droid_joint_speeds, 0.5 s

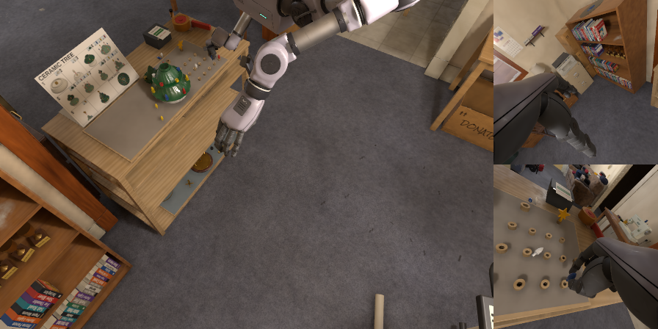R joints -54 7 105 -33 -68 127, 15 -411 936, 0 0 -100, -24 -97 0, 0, tips 14 36 124, 21 58 125, 5 45 63, -12 42 56, -28 39 52. L joints -5 128 127 86 -36 55, 488 386 1466, 0 0 -100, -100 0 0, 96, tips 15 12 123, 26 -105 124, 5 -106 125, -16 -106 122, -40 -102 103. Torso joints 802. Base. Camera 793 799 2172, -32 -39 -86, -75 66 -2

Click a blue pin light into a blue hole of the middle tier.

[0.26, -0.02, 0.33, -0.01, -0.27, -0.63, 1.00, 0.005, -0.001, 0.002, 0.000, 0.000, 0.000, 0.000, 0.000, 0.000, 0.000, 0.002, -0.002, -0.001, 0.003, -0.003, 0.00, 0.00, 0.00, 0.00, 0.00, 0.00, 0.00, 0.000, 0.000, 0.000, 0.000, 0.000, 0.000, 0.000, 0.000, 0.000, 0.000, 0.000, 0.000, 0.000, 0.000, 0.000, 0.000, 0.000, 0.000, 0.000]
